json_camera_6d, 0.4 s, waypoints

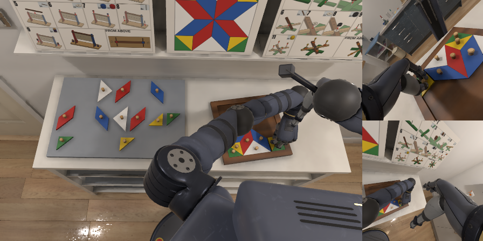R 322 -35 676, -3 41 91, 65 -69 33, 96, tips 15 -12 123, 21 106 124, 4 106 125, -13 107 122, -28 104 102. L 389 80 1095, -3 42 91, 18 -89 41, 6, tips 15 -35 124, 24 -55 125, 7 -57 126, -10 -40 63, -21 -39 57. Base. Camera 1057, 3 -41 -91
{"right": {"position": [0.322, -0.035, 0.676], "rotation": [-0.761, -0.599, 0.250, 0.648, -0.685, 0.332], "gripper": 0.096, "thumb": [0.015, -0.012, 0.123], "index": [0.021, 0.106, 0.124], "middle": [0.004, 0.106, 0.125], "ring": [-0.013, 0.107, 0.122], "little": [-0.028, 0.104, 0.102]}, "left": {"position": [0.389, 0.080, 1.095], "rotation": [-0.984, -0.173, 0.047, 0.177, -0.893, 0.414], "gripper": 0.006, "thumb": [0.015, -0.035, 0.124], "index": [0.024, -0.055, 0.125], "middle": [0.007, -0.057, 0.126], "ring": [-0.010, -0.040, 0.063], "little": [-0.021, -0.039, 0.057]}, "base": [0.000, 0.000, 0.000]}

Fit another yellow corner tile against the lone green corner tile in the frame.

{"right": {"position": [0.322, -0.035, 0.676], "rotation": [-0.761, -0.599, 0.250, 0.648, -0.685, 0.332], "gripper": 0.096, "thumb": [0.015, -0.012, 0.123], "index": [0.021, 0.106, 0.124], "middle": [0.004, 0.106, 0.125], "ring": [-0.013, 0.107, 0.122], "little": [-0.028, 0.104, 0.102]}, "left": {"position": [0.392, 0.084, 1.094], "rotation": [-0.982, -0.181, 0.051, 0.186, -0.891, 0.414], "gripper": 0.000, "thumb": [0.015, -0.038, 0.124], "index": [0.024, -0.053, 0.126], "middle": [0.007, -0.055, 0.125], "ring": [-0.010, -0.040, 0.062], "little": [-0.021, -0.039, 0.057]}, "base": [0.000, 0.000, 0.000]}
